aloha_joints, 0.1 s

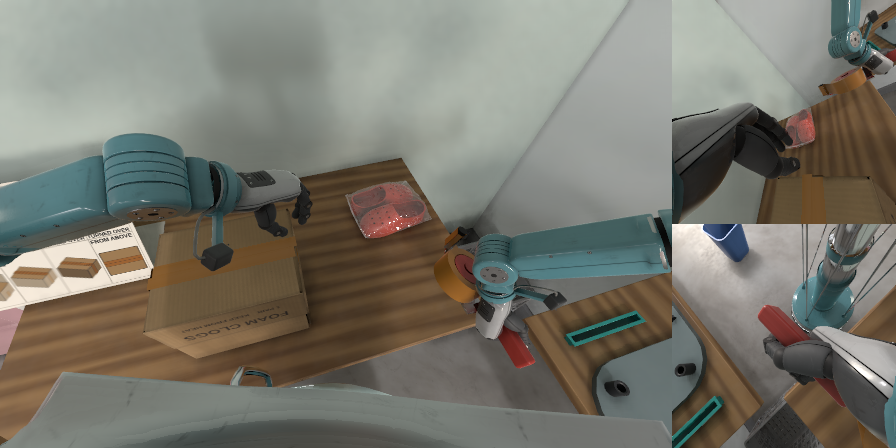R joints 81 41 -132 101 75 -69 -47, 296 -359 895, 8 -79 -60, -51 49 -71, 0, tips 59 71 93, 21 36 77, 5 38 66. L joints 55 51 -60 140 47 -70 39, 366 98 1127, 10 -10 -99, -73 67 -14, 21, tips 15 -29 125, 21 -65 126, 4 -65 125. Torso joints 449. Base. Head 4 54. Camera 102 5 1496, 59 4 -81, 7 -100 0
[0.963, 0.891, -1.054, 2.445, 0.818, -1.229, 0.685, 0.21, 0.015, -0.029, 0.125, 0.021, -0.065, 0.126, 0.004, -0.065, 0.125, 1.421, 0.721, -2.299, 1.769, 1.304, -1.208, -0.820, 0.00, 0.059, 0.071, 0.093, 0.021, 0.036, 0.077, 0.005, 0.038, 0.066, 0.449, 0.000, 0.000, 0.000, 0.070, 0.942]

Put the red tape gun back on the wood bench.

[0.961, 0.892, -1.055, 2.446, 0.815, -1.228, 0.685, 0.21, 0.015, -0.029, 0.125, 0.021, -0.065, 0.126, 0.004, -0.065, 0.125, 1.270, 0.621, -2.246, 1.668, 1.135, -1.357, -0.667, 0.01, 0.053, 0.082, 0.087, 0.020, 0.034, 0.074, 0.005, 0.040, 0.058, 0.450, 0.000, 0.000, 0.000, 0.068, 0.943]
